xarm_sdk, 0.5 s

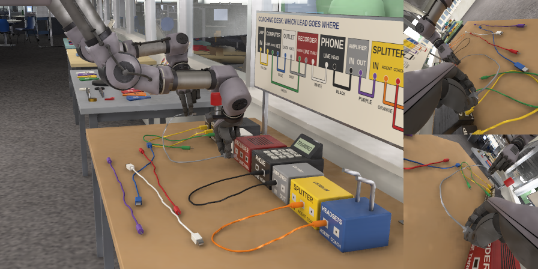R 538 -176 847, 16 -2 -99, 12 99 0, 10, tips 14 35 124, 22 60 125, 5 60 126, -12 42 56, -28 39 51. L 544 144 912, 15 -3 -99, 20 98 0, 10, tips 15 -35 124, 22 -60 125, 5 -60 125, -12 -43 55, -28 -40 51. Base. Camera -134 -1463 1291, 40 88 -26, 91 -42 0
right.set_servo_cartesian([538.2, -175.6, 847.4, 179.9, 9.0, 173.2])
right.set_gripper_position(86)
right.move_thumb(14.1, 35.1, 124.2)
right.move_index(21.6, 59.9, 125.1)
right.move_middle(5.0, 59.7, 125.6)
right.move_ring(-11.7, 42.1, 56.1)
right.move_little(-27.6, 39.3, 50.8)
left.set_servo_cartesian([543.8, 143.7, 911.8, -179.8, 8.8, 168.5])
left.set_gripper_position(87)
left.move_thumb(15.3, -35.4, 124.1)
left.move_index(21.6, -60.2, 125.5)
left.move_middle(5.0, -60.4, 124.7)
left.move_ring(-11.8, -42.6, 55.3)
left.move_little(-27.8, -40.4, 50.6)
base.move(0.0, 0.0, 0.0)

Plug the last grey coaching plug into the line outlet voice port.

right.set_servo_cartesian([552.9, -177.8, 845.7, 179.9, 9.2, 173.1])
right.set_gripper_position(0)
right.move_thumb(18.9, 68.4, 107.9)
right.move_index(20.6, 42.9, 117.9)
right.move_middle(5.0, 42.1, 116.9)
right.move_ring(-11.5, 41.3, 56.5)
right.move_little(-27.3, 39.4, 50.7)
left.set_servo_cartesian([543.7, 143.8, 911.8, -179.8, 8.7, 168.5])
left.set_gripper_position(0)
left.move_thumb(19.9, -66.8, 109.9)
left.move_index(19.6, -41.5, 117.6)
left.move_middle(5.0, -44.9, 116.9)
left.move_ring(-11.5, -41.8, 55.7)
left.move_little(-27.4, -39.7, 51.1)
base.move(-0.1, 0.0, 0.0)
